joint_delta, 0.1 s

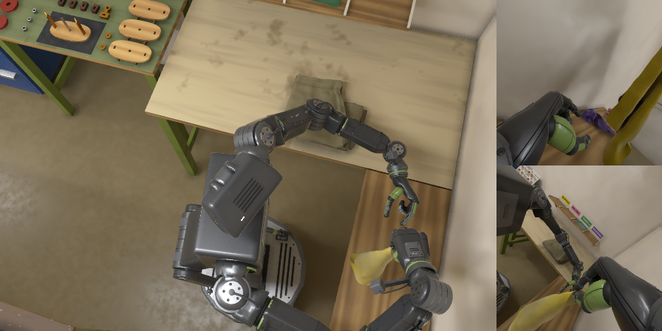R joints 87 21 -36 83 109 -103 -28, 436 -53 481, -3 17 -99, -17 97 17, 0, tips 13 39 123, 18 48 124, 6 45 62, -10 43 56, -22 42 51. L joints 40 41 -49 73 142 -55 -24, 504 105 180, -38 -88 -30, -87 45 -21, 24, tips 15 -20 125, 15 -74 125, 6 -43 75, -10 -40 67, -22 -39 59. Torso joints 476. Base. Camera 182 -315 1642, -11 35 -93, 99 13 -7

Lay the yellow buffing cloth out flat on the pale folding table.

R513499480475529493462500t503508498i501491496 L500499500499500499499501t500500500i500500500m500500500r500500500l500500500
